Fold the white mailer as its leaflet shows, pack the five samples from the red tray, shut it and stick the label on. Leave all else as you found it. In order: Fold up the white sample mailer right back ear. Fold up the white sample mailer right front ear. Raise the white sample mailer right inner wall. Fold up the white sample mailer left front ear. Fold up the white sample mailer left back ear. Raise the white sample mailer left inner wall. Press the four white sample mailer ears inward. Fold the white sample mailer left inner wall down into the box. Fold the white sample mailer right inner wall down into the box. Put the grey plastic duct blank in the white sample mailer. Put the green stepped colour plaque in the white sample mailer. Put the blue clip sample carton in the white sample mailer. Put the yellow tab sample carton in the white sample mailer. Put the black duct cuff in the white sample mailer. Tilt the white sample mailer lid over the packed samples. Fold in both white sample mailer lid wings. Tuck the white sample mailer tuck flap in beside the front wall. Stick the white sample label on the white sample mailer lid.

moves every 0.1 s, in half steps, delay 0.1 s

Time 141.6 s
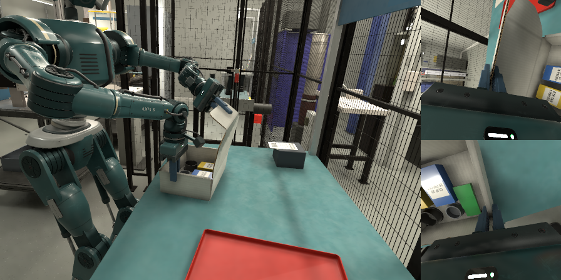C519 R476596428500600500476500403009e424523375 L516548449568541440456589511007e473523558

L506508502493498461500
L506508502493498461500e485550503
L506508502493498461500e484548500
L506508502493498461500
L509508502493498461500
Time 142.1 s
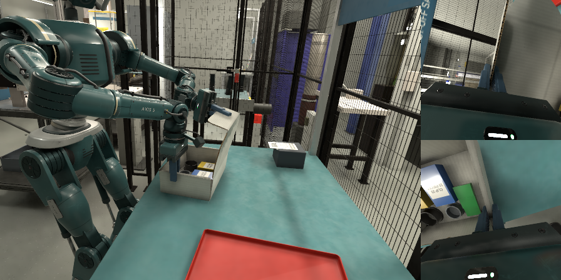C519 R476596428500600500476500403009e424523375 L516550449577514438485599504007e470533559

L509508502493498461500
L509508502491500463500
L509510502491500463500
L509510502493498461500
L506510502493498464500
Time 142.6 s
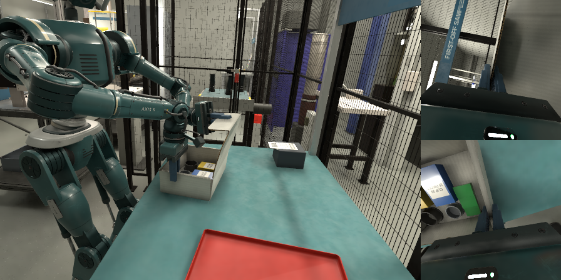C519 R476596428500600500476500403009e424523375 L517552449576484437517598496006e465545558

L505506504495498478500
hold
hold
L503498502503498515500
L499496504506498531500e511478519
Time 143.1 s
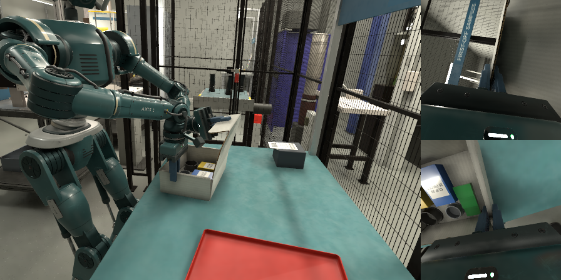C519 R476596428500600500476500403009e424523375 L517553449574473438529595493006e463549555

L496492505509500537500
L495494503510500539500
L493494502509500540500
L490494503509500540525
L490492503509500537500
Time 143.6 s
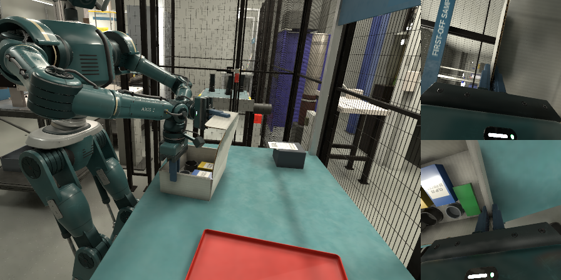C519 R476596428500600500476500403009e424524375 L515551450578504437496600501006e466542560

R500500500500500500526 L492490504507500536500
L491488505507500536500e519446505
L491488505507500536500e518446504
R500500500 L487486510508500535500e515446504
R500494500 L485486516508500535500e511448509
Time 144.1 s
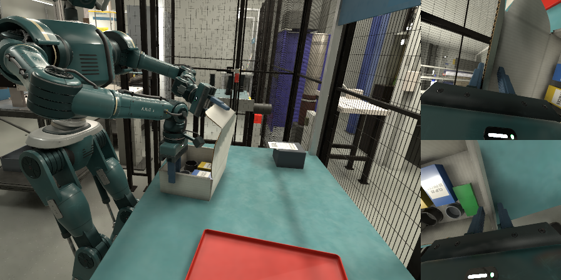C519 R476596428500600500476500403033e424523375 L513548452572533439464593509031e471530561

R501460498500498500500 L482480526508500535500e507444521
R502424497501494498500 L478478534507500536500
R507420491502486497500 L475476541507500536500
R508438483502478497500 L474476543508500535500
R510454477504472495500 L473474540508500535500
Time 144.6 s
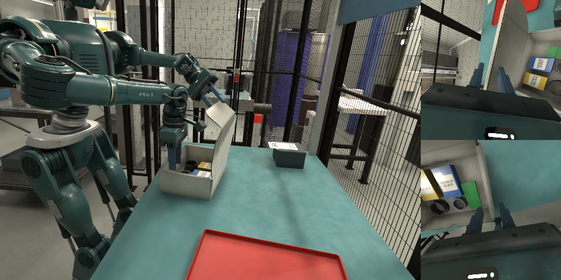C519 R477582426502600501485501401035e422517372 L507542461556560443436575516031e472514568

R513460474507468495500 L478476544507500536504
R514466473507464495500 L496486560507496536500
R517468472505464494500 L513498577510492536500
R514468473505464494500e484480485 L523506587511490537500
R515468471505464494500 L524504585511490537500
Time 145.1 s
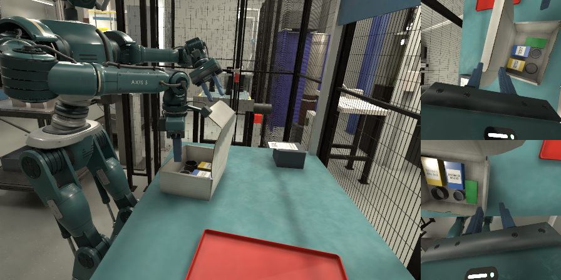C519 R480572419505600507516506401035e418513368 L507539478537579451415550517035e468508577

R515468471505464494500 L526508577511492537500
R515470471505464494500e492494494 L529512564511494537500e499488502
R514470470505464494500e489488491 L534520545510496536500
R514470470505462494500e491488493 L537526527513500536500
R515468471505462494500 L541538507513504536500
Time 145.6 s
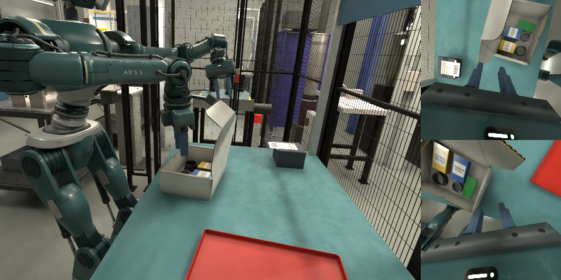C519 R483565412507599513544509411035e415510366 L515542492514591460404522517035e467506578

R514470473505464494500 L544540489511506534500
R514472476505468494500 L543542481510506533500
R515474478504470495500 L543538478511506532500
R518476481505470497500 L532530482508506522500
R522476485507466495500 L515516491504502511500
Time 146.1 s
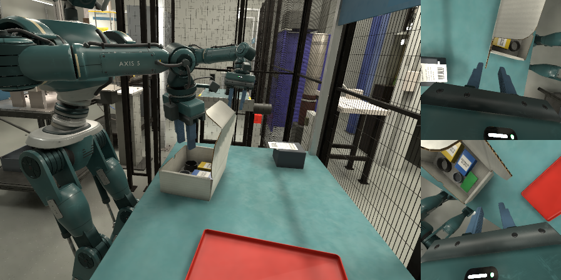C519 R488557405506598520571510431035e414509365 L526552488482594470404489524035e476508550

R529478490507464495500
R534480496507464495500
R543486504508464496500
R553492511510464497500
R558496518510466497500
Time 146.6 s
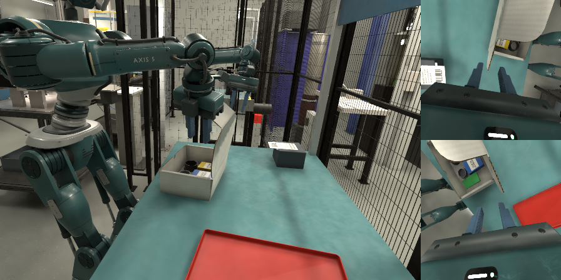C519 R496553404502596528589511455035e420508369 L527552488481594471404488523035e476508549

R559498522508468496500
R546498519507474498500
R525498510504484498500
R510500503
hold
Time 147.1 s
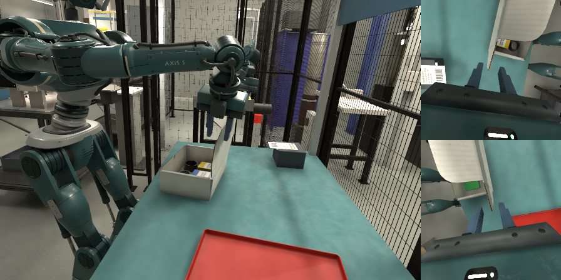C519 R507552408497594534596512477035e434508384 L527552488481594471403488523035e476508549

hold
hold
R499520504500502500500 L498520493500502500500
R497538510498504499500 L494538488498504499500
R496548515498506499500e492516488 L494550485500506497500
R496544515498506499465 L494544488500504497465
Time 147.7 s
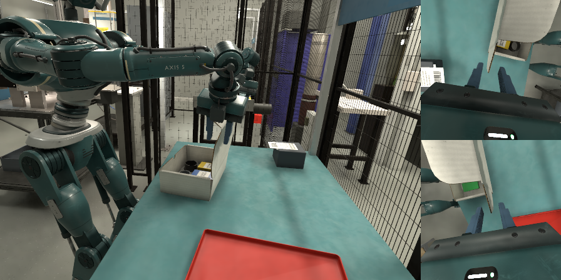C519 R507557409498594534596511475035e432511382 L526558486481594471404489525035e476511549

R495528509501506498500 L495528491
R498510503500506500500 L497510498500498500500
R498500499500506500500 L499500502500496500500
R498498503498506499500 L499500502500492500500
R493500502498516499500 L494500501501482498500
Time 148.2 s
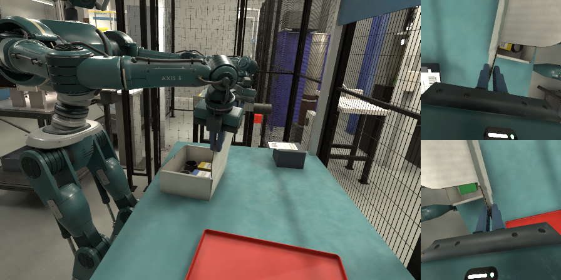C519 R506562411500594534595511469002e431512380 L525562485482594471404489525003e476513549

R489500504497526500500 L487498500502474497500
R488500506497532500500 L484498500502468497500e493492541
R488500508496532499500 L486498499501466498500
R488500508496532499500 L486498499501466498500
R488500508497532500500 L486498499501466498500
